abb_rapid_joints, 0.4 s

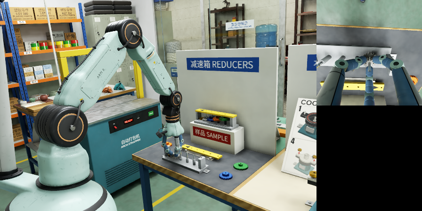R joints 15 37 105 4 31 -63, 454 -130 41, 0 0 -100, 72 70 0, 19, tips 0 -16 146, 15 9 146, -16 10 147. Torso joints 280. Base. Camera -543 -629 553, 84 48 -25, 47 -88 -9
MoveAbsJ [15.2,36.5,105.2,4.0,31.2,-62.6], vmax, fine, tool0;
g_MoveTo 18.8;
Set_thumb [0.0,-16.0,146.3];
Set_index [14.8,8.9,146.2];
Set_middle [-16.2,9.8,146.7];
Set_torso [280.0];
Set_base [0.0,0.0,0.0];

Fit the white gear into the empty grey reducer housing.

MoveAbsJ [15.2,37.1,105.2,4.1,30.6,-62.7], vmax, fine, tool0;
g_MoveTo 4.0;
Set_thumb [0.0,-13.0,144.9];
Set_index [11.5,7.2,144.6];
Set_middle [-11.4,5.9,144.4];
Set_base [-0.2,0.2,0.0];
